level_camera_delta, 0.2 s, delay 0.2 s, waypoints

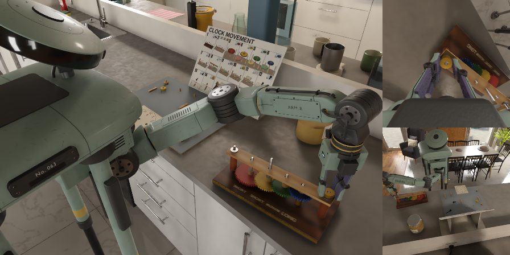R 325 593 506, 0 100 0, -100 0 4, 25. Base. Camera 719, -3 60 80, 100 5 0

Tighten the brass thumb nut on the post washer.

R500500500499505500475 B500500500
